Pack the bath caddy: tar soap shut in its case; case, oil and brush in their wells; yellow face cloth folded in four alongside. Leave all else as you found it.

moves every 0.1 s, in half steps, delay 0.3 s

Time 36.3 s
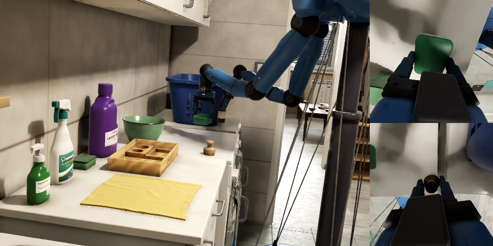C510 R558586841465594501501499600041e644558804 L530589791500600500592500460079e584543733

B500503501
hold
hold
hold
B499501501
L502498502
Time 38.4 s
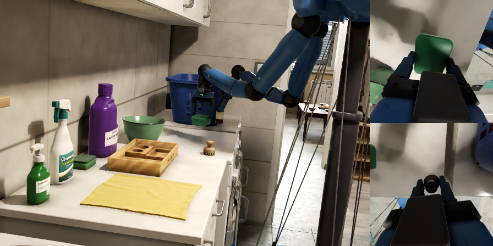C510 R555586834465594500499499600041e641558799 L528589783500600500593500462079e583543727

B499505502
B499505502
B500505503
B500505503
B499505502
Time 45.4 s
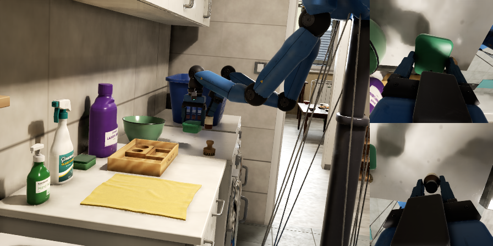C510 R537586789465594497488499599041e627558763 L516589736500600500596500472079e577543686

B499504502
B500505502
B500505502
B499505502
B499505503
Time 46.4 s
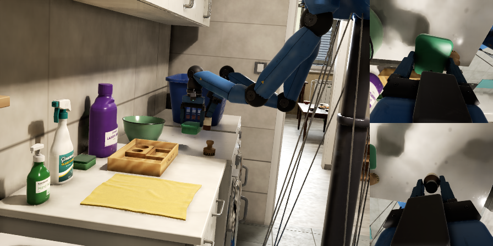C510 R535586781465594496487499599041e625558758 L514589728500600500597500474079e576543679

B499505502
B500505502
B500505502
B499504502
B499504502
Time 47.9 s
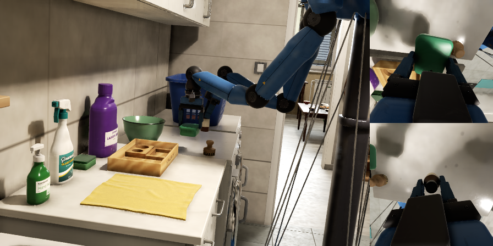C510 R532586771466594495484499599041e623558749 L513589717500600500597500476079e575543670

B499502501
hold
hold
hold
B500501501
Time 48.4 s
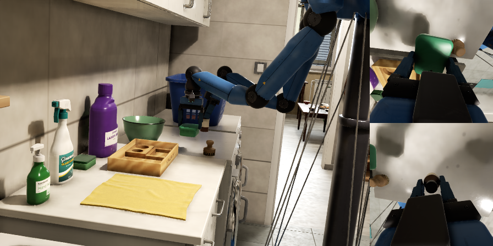C510 R531586770466594495484499599041e622558748 L512589716500600500597500477079e575543668

B500503501
B500503501
hold
hold
B500501500
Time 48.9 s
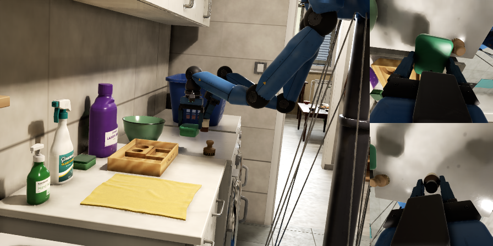C510 R531586769466594495484500599041e622558747 L512589715500600500597500477079e575543667

B500502501
hold
B500502501
B499503501
B499503501
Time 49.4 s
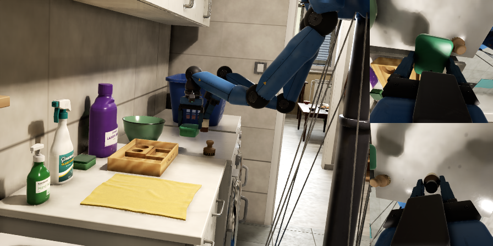C510 R531586768465594495483500599041e622558747 L512589714500600500597500477079e575543666

B500503502
B500504502
B499504501
B499504502
B500504502
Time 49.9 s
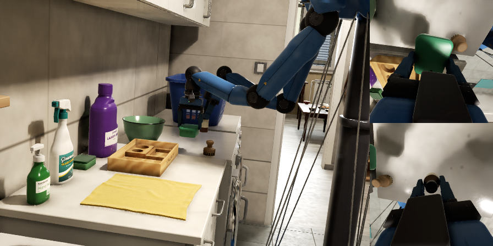C510 R530585765465594495483499599041e621558745 L512589711500600500597500478079e575543665

B500505502
B499505502
B499505503
B500505503
B500505502
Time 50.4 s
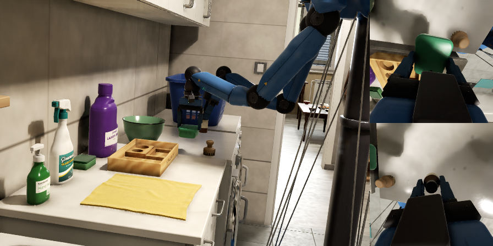C510 R529586762466594494482499598041e621558742 L511589708500600500598500478079e575543662

B499505502
B499505502
B499505502
B499505503
B499505503
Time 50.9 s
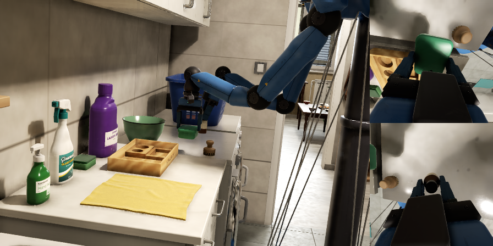C510 R528586758466594494481499598041e620558739 L511589704500600500598500479079e575543658

B500505502
B500505502
B500504502
B499504502
B499504502
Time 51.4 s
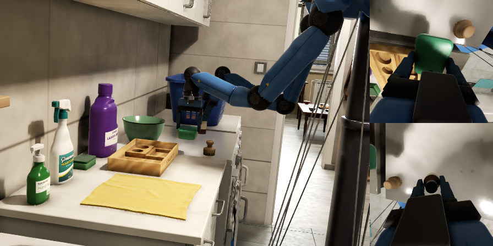C510 R527586754466594494480499598041e619558736 L510589699500600500598500480079e575543655

B500504501
B500503501
B499503501
B499502501
B500502501
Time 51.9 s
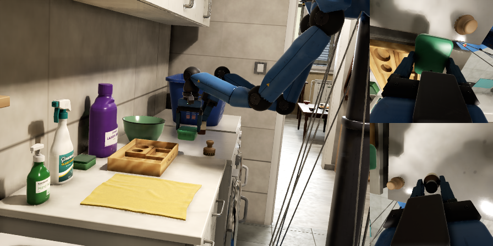C510 R526585751466594494480499598041e618558734 L510589696500600500598500481079e575543652

hold
B500501501
hold
hold
B500501500
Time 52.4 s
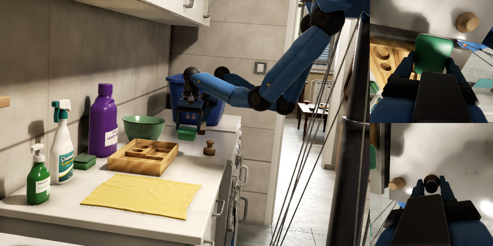C510 R526586750466594493479499598041e618558732 L510589695500600500598500481079e575543650

hold
hold
B501501500
B501502500
B501502500
B501502500
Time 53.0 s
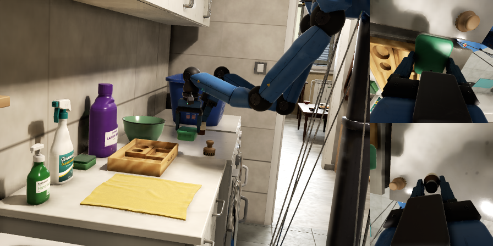C510 R526586749466594493479499598041e618558732 L510589694500600500598500481079e575543650

B501503500
B501503500
B502503500
B502504500
B502504500
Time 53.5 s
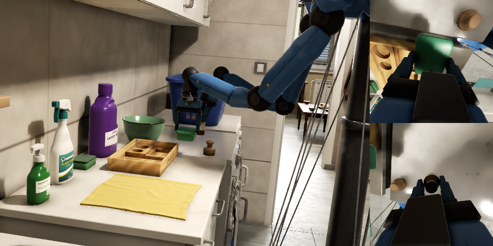C510 R525586748466594493479499598041e617558731 L509589693500600500598500481079e574543649

B502504500
B502504500
B502504500
B502504500
B502505500
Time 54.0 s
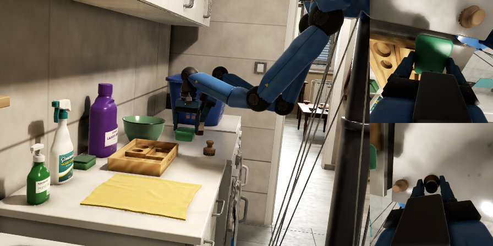C510 R524586746466594493479499598041e616558729 L507589691500600500598500481079e573543647

B502505500
B502505500
B502505500
B502505500
B502504500
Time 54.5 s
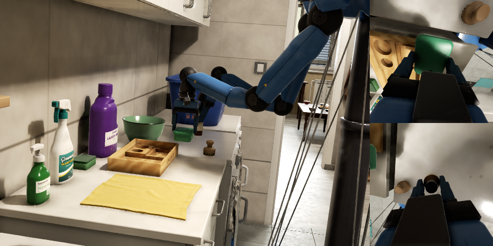C510 R522586744466594493479499598041e614558727 L506589689500600500598500481079e571543645

B502504500
B502505500
B502505500
B502504500
B502504500
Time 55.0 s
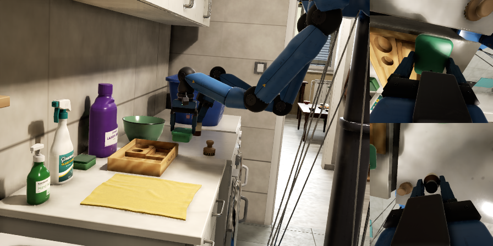C510 R521586742466594493479499598041e613558724 L504589687500600500598500481079e569543642

B502504500
B502504500
B502504500
B501503500
B501503500
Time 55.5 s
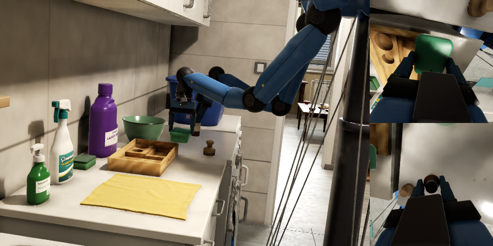C510 R519586739466594493479499598041e611558722 L503589685500600500598500481079e568543640

B501503500
B501502500
B501502500
hold
B501501500
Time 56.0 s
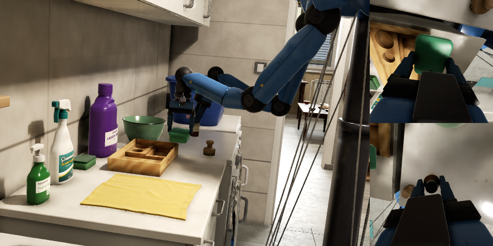C510 R518586738466594493479499598041e610558720 L502589683500600500598500481079e567543638

B501501500
hold
hold
hold
hold
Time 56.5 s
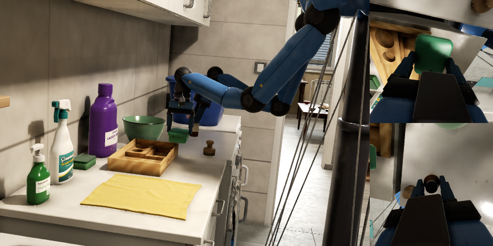C510 R517586737466594493479499598041e609558720 L501589682500600500598500481079e566543638

B500501500
B501502500
hold
B501502500
B501503500
B501503500
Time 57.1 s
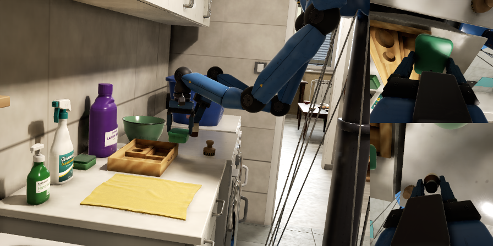C510 R517586737466594493479499598041e609558719 L501589682500600500598500481079e566543637

B501502500
B501503500
B502504500
B502504500
B502504500
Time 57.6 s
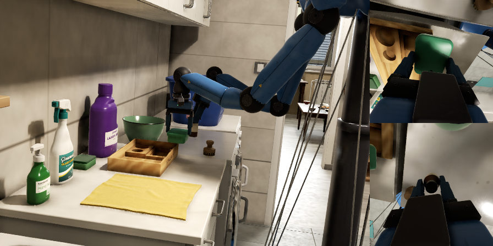C510 R516586735466594493479499598041e608558718 L500589681500600500598500481079e565543636

B502504500
B502504500
B502504500
B502505500
B502505500
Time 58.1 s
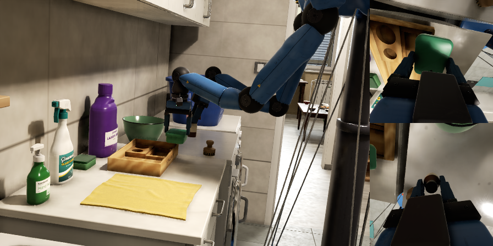C510 R515586733466594493479499598041e607558716 L499589679500600500598500481079e564543634

B502505500
B502505500
B502505500
B502504500
B502504500
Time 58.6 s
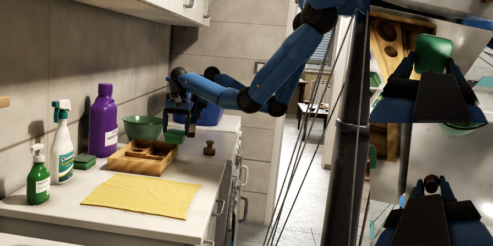C510 R513586731466594493479499598041e605558714 L497589676500600500598500481079e562543632

B502505500
B502505500
B502504500
B502504500
B502504500
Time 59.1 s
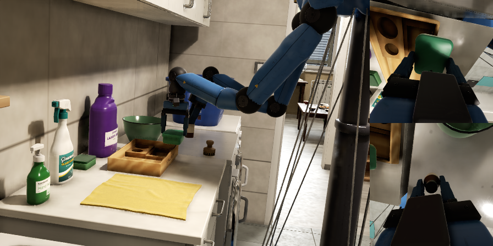C510 R512586729466594493479499598041e604558711 L495589674500600500598500481079e560543629

B502504500
B502504500
B502504500
B501503500
B501503500
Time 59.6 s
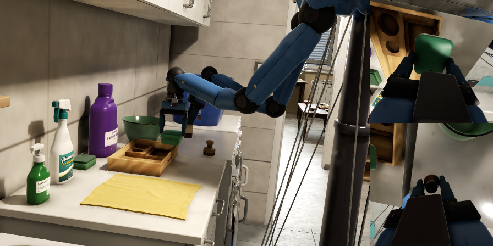C510 R510586727466594493479499598041e602558709 L494589672500600500598500481079e559543627

hold
B501502500
hold
B501502500
hold
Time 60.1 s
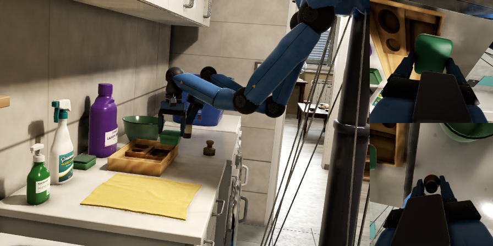C510 R509586725466594493479499598041e601558708 L493589670500600500598500481079e558543626

hold
hold
B501501500
hold
B501501500
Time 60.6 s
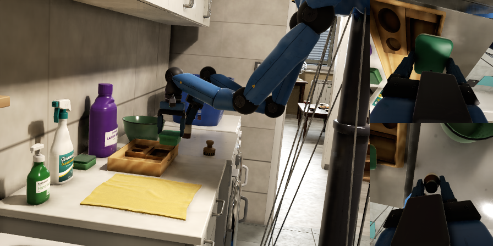C510 R508586724466594493479499598041e601558707 L492589670500600500598500481079e557543625

B501502500
B501503500
B501504500
B502504500
B502504500
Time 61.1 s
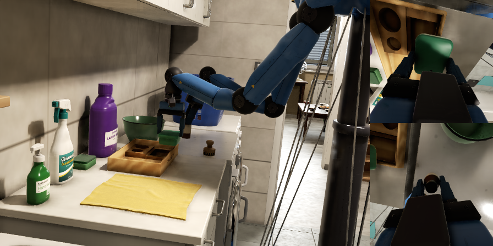C510 R508586724466594493479499598041e600558707 L492589669500600500598500481079e557543625

B502504500
B502505500
B502505500
B502504500
B502503500
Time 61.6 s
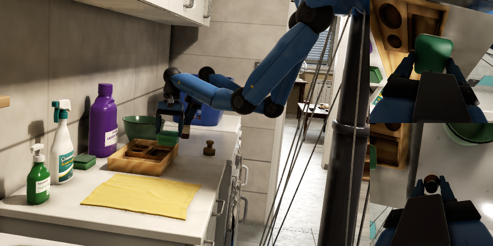C510 R507586722466594493479499598041e599558705 L491589667500600500598500481079e556543623

B501503500
B501503500
B501502500
B501502500
hold
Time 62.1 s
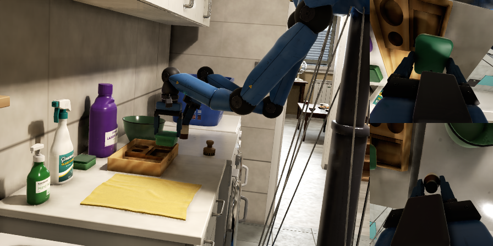C510 R505586720466594493479499598041e597558703 L489589665500600500598500481079e554543621

hold
hold
hold
hold
hold
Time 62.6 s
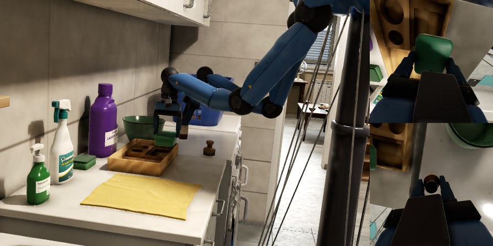C510 R505586719466594493479499598041e597558702 L489589664500600500598500481079e554543620

hold
hold
hold
hold
hold
hold
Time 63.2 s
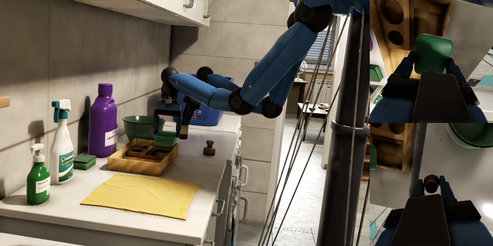C510 R505586719466594493479499598041e597558702 L489589664500600500598500481079e554543620

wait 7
L497502509
L493506517
L490508528
L489512532
L489518532
L492522528500498500500
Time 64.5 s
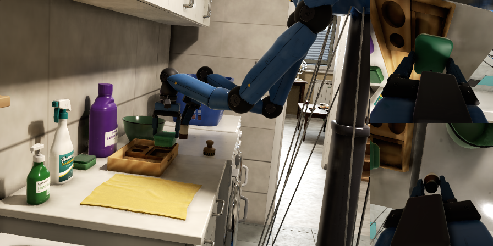C510 R505586719466594493479499598041e597558702 L487590667500600500598500481079e553542621

L493524521
L496528515
L500526510502500502500
L501520506
L502510502
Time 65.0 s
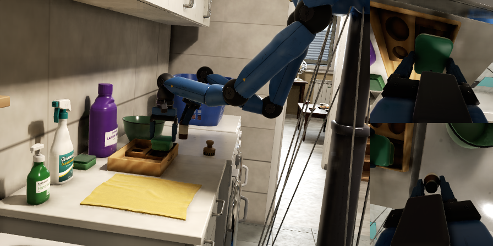C510 R505586719466594493479499598041e597558702 L485597675500600500598500482079e549537626

hold
hold
hold
L500498500
L498500500
L496500501
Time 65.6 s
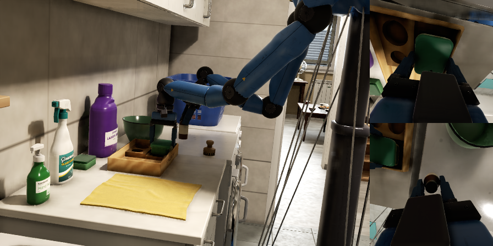C510 R505586719466594493479499598041e597558702 L485601676500600500598500482079e548536627

L498502500
L500504500
L500502500
L500500500
L500500500
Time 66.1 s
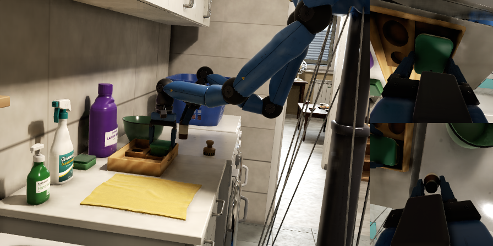C510 R505586719466594493479499598041e597558702 L484602676500600500598500482079e548536628

hold
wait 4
L502500500
hold
L502502500
hold
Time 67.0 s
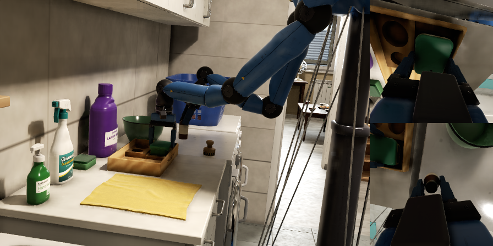C510 R505586719466594493479499598041e597558702 L484602676500600500598500482079e547535628

hold
hold
hold
L500498500
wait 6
L500498500500500500514
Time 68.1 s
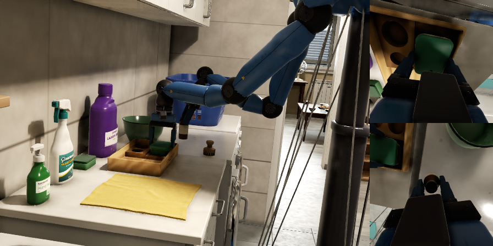C510 R505586719466594493479499598041e597558702 L484602676500600500598500482079e547535628

L500498500500500500507
hold
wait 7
R495494495 L502492500
R488488490 L500482498
R479484483 L499476496
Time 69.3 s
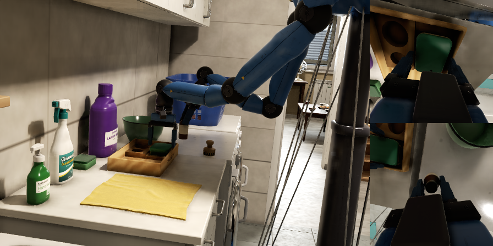C510 R505586719466594493479499598041e597558702 L484602676500600500598500482086e547535628

R470482476 L498472490
R467482471 L499474482500498500500
R466484467500502500500 L498478472500496500500
R466490463 L496484464500496500500
R466492461500502502500 L496486460500496500500
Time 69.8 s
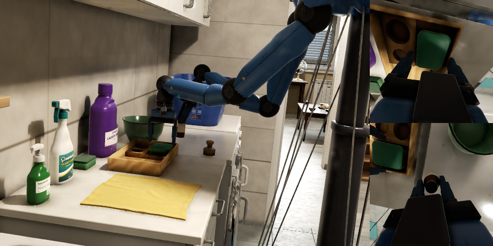C510 R500583716466594493479499598041e592556702 L484597675500600500598500482086e548536627

R466496461500504502500 L495490456500496498500
R464496463 L493490455500494498500
R464498463498502500500 L493492453498494500500
R462498463 L493492453498496500500
R464496463500504500500 L493492455500496500500
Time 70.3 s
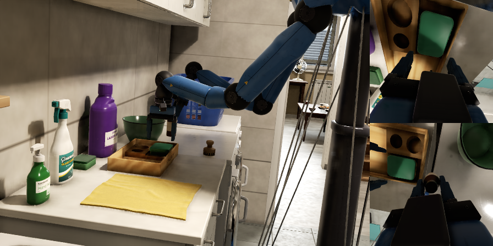C510 R491581705465594495482499598041e585554700 L483593665500600501599500486086e549540621

R466496463 L493494455500494500503
R466496461500502500500 L493496455500494500500
R466498461 L493496457500492500496
R467500461500502500500 L493498457500490500500
R468498463500504502500 L493500457498490500500
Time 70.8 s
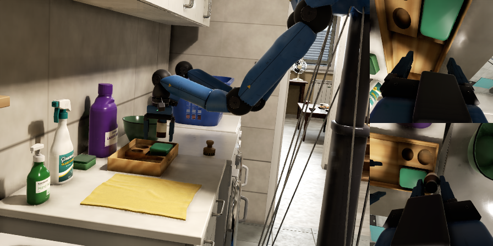C510 R480580695466594495484499599041e576550697 L481591652500600500600500491086e551543615

R466496463498504502500 L491500455498490500492
R466498463 L491500455500488500500
R466502465500502500500 L493500455500488500495
R466506465 L493500455500490500492
R468510467 L493500455500490500500
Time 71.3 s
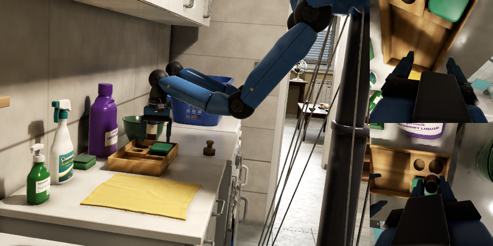C510 R472581685465594496487499599041e568546692 L479591641500600500600500499083e551545609

R471514470 L493500457500488500500
R476520477 L493500459500490500500
R485524484 L492498463498492500497
R494522491 L495498470498492500500
R499518496 L497500482500494500500
